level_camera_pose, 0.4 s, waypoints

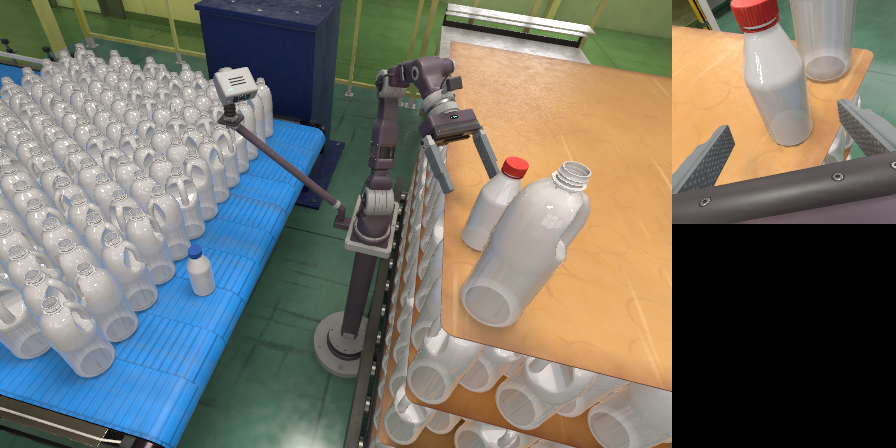R 309 434 589, 36 50 -79, -91 0 -42, 110. Camera 1862, 6 70 71, 100 -9 0
R577609397536550421409500458110

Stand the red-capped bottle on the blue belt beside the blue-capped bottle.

R581610390
